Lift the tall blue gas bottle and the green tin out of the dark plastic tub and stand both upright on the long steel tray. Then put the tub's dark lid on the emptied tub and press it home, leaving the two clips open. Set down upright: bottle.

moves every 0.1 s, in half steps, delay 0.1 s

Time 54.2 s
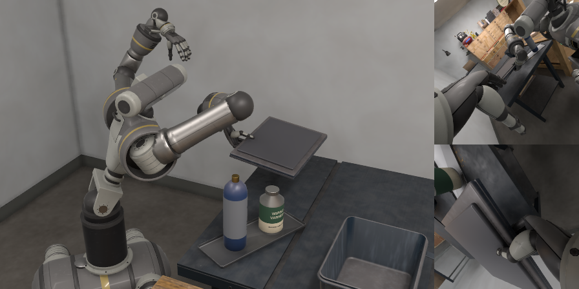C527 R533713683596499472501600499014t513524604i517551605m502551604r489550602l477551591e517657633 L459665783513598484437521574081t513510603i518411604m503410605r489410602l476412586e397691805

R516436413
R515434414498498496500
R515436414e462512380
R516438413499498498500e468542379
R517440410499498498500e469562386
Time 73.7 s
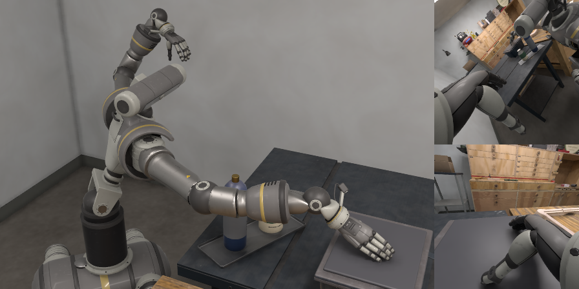C527 R604717533557578526553490416081t519481599i517597599m504598601r494600596l477595580e492698562 L458666784513598484437521574081t513510603i518411604m503410605r489410602l476412586e398692805

Rt485502500r491496502
Rt484502499r493496502
Rt483502499r492496503
Rt482502499r492495503
Rt482502499r492494503
Rt482502499r491494503
Rt481502498r491493503
hold
R509540500r491492504
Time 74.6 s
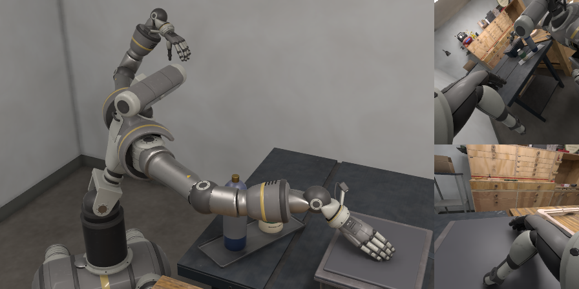C527 R605716534557578527552490415081t516481599i517597599m504598601r491600596l477595580e492698563 L458665784514598484437521574081t513510603i518411604m503410605r489410602l476412586e398692805

R509544500t481503498
Rr491491504
R509544500
R508544498r490489504
Rt492501501m500499500r496495502e502502499
Rt496505503i500496501m500497500r498497502
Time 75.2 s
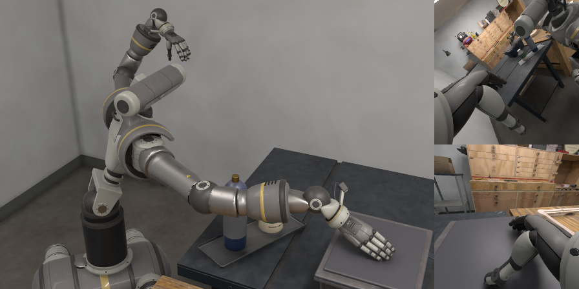C527 R604716534558577526552490415081t516482597i517597599m504598601r491601596l477595580e492698563 L458665784514598484437521574081t513510603i518411604m503410605r489410602l476412586e398692805

Rt497512506i500493503m500495501
Rt495517506i500491503m499495501r496498502
hold
hold
Rt493513504i500500501m498497501
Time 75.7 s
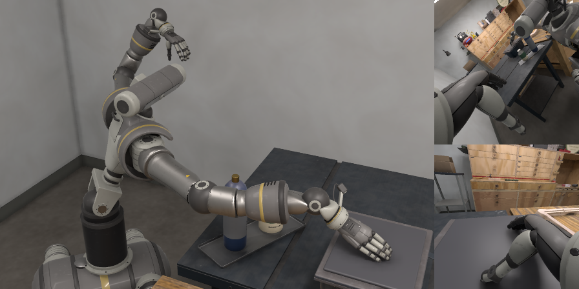C527 R604717533557578527553490416081t521483599i517588603m505596601r495601596l477595580e492698562 L458665784514598484437521574081t513510603i518411604m503410605r489410602l476412586e398692805

Rt492511504i500503500m498498501
Rt491507503i500504499m498499501
R514536502t490504502i500505498
R512526501t490503501i500505498m498500500
R511516499t490502501
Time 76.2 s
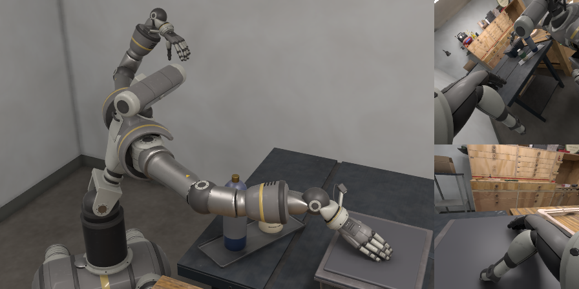C527 R604717533557577527553490416081t522483599i517592602m505596601r495601596l477595580e491698562 L458665784514598484437521574081t513510603i518411604m503410605r489410602l476412586e398692805

R509510500i500502499
R506506499t492501501i500501499m499501500
R502506499i500501499r497497501
R498508501
R496508502500502500500t495501500
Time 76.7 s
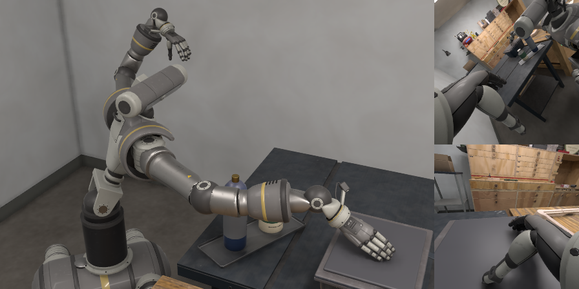C527 R605716533557578526552490415081t518482600i518595600m503597601r491600597l477595580e492697562 L458665783514598484437521574081t513510603i518411604m503410605r489410602l476412586e398692805

R495510503
R496510502
hold
hold
R499510503
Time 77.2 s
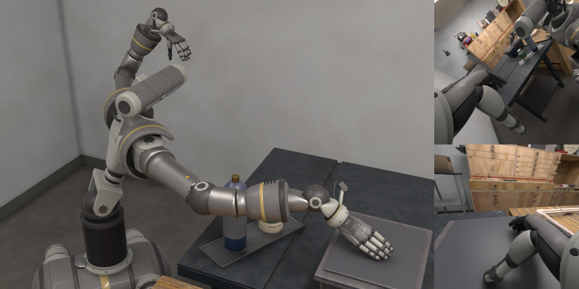C527 R604716534557578526552490415081t517483600i518596600m503597601r491599597l477595580e490697561 L458665783514598484437521574081t513510603i518411604m503410605r489410602l476412586e398692805

R497510504i500501500
R495510503
hold
hold
hold
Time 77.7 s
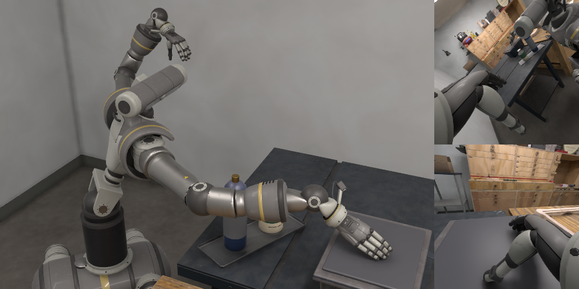C527 R603716534557578526552490415081t517484600i518597600m503597601r491600597l477595580e489698561 L459665783514598484437521574081t513510603i518411604m503410605r489410602l476412586e398692805

R501516502
R501522502
R503528501
R505534502
R506536504
R508538503
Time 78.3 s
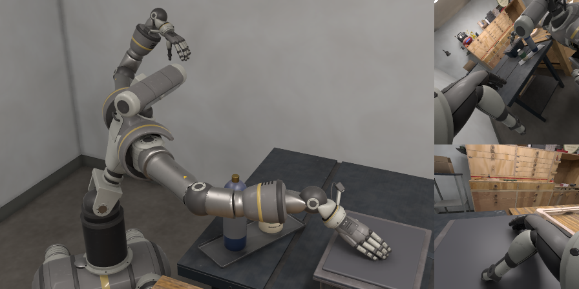C527 R602717534558577526552490415081t521484600i518597600m504597601r494601596l477595580e489698560 L458665783514598484437521574081t513510603i518411604m503410605r489410602l476412586e398692805

hold
hold
hold
R510534502498502505500
hold
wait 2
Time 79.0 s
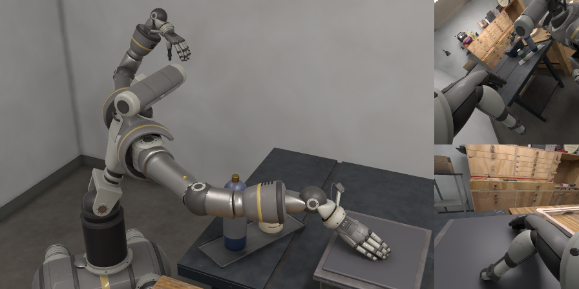C527 R602717534558577526552490415081t523483600i518597600m505598601r495601595l477595580e489698560 L458665783514598484437521574081t513510603i518411604m503410605r489410602l476412586e398692805

hold
hold
R510538502
R511542504
R511544504
R511546504
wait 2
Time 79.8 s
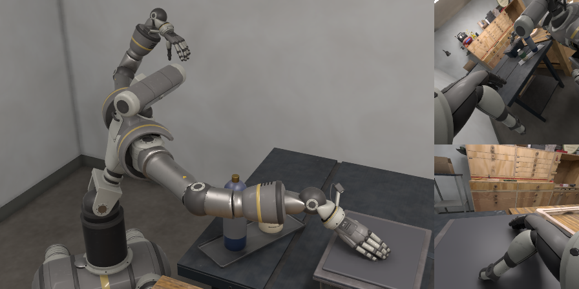C527 R602717534558577526552489415081t525483599i518597600m506598600r496602595l477596580e489698560 L458665784514598484437521574081t513510603i518411604m503410605r489410602l476412586e398692805

hold
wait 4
R510532502
R509522500
R509512500
R504504500
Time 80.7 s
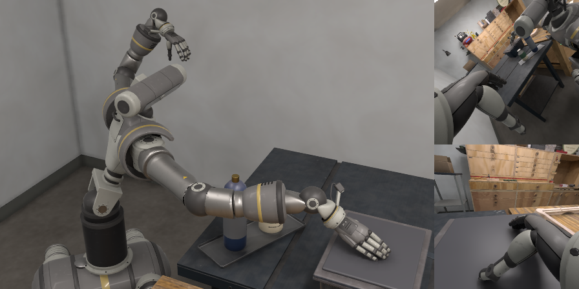C527 R602717535558578525551490415081t524482599i518597600m505598600r495602595l477596580e489698560 L458665783513598484437521574081t513510603i518411604m503410605r489410602l476412586e398692805

R500504500
R496506500
R492508502
R493510504
R493510504
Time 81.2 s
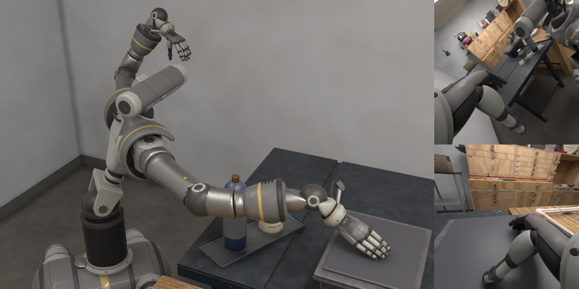C527 R602716535557578525551490415081t518483600i518597600m503597601r491600596l477595580e488698560 L458665783514598484437521575081t513510603i518411604m503410605r489410602l476412586e398692805

R495510503
hold
hold
hold
R498484501
R493458504
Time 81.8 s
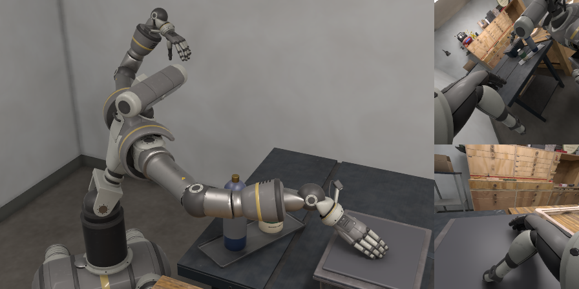C527 R601716536557578526551490415081t518484600i518597600m503597601r491600596l477595580e487698559 L458665783514598484437521574081t513510603i518411604m503410605r489410602l476412586e398692805

R484436508t498498499
R472428512
R463426516
R461428520
R462436517
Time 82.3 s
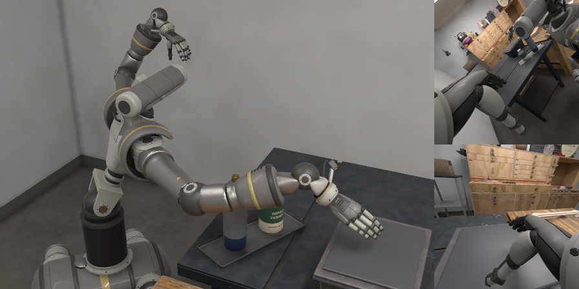C527 R595699538557578525551490415081t513482599i518597600m503597601r490598597l477595580e484695558 L459665783514598484437521575081t513510603i518411604m503410605r489410602l476412586e398692805

R469450514
R480468510
R490482507
R496492504
R496498502
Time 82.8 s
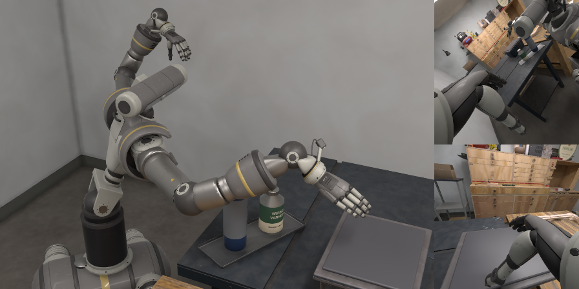C527 R588687541557578525551490415081t513481599i518597600m503597601r490598597l477595580e481694556 L459665783513598484437521574081t513510603i518411604m503410605r489410602l476412586e398692805

hold
hold
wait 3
R503502501
hold
hold
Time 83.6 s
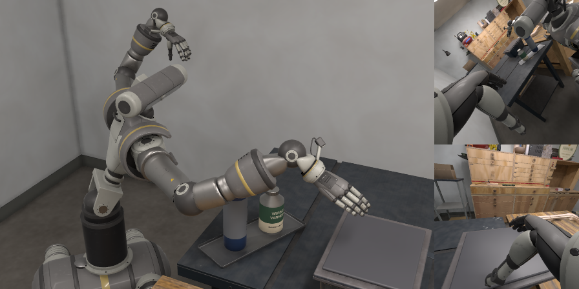C527 R587687541557579525552490415081t513481599i518597600m503597601r490598597l477595580e481694556 L459665783513598484437521574081t513510603i518411604m503410605r489410602l476412586e398692805

R500502500
hold
hold
hold
hold
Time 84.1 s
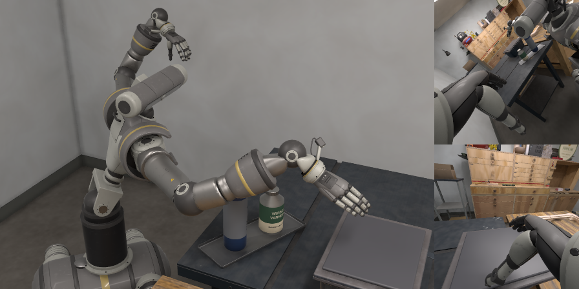C527 R587687541556579525552490415081t513481599i518597600m503597601r490598597l477595580e481694556 L459665783513598484437521574081t513510603i518411604m503410605r489410602l476412586e398692805

hold
hold
hold
hold
hold
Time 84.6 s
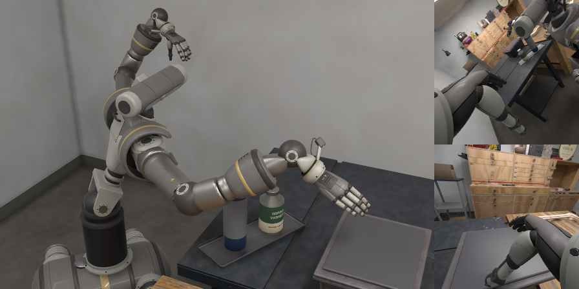C527 R587687541556579525552490415081t513481599i518597600m503597601r490598597l477595580e481694556 L459665783513598484437521574081t513510603i518411604m503410605r489410602l476412586e398692805

done
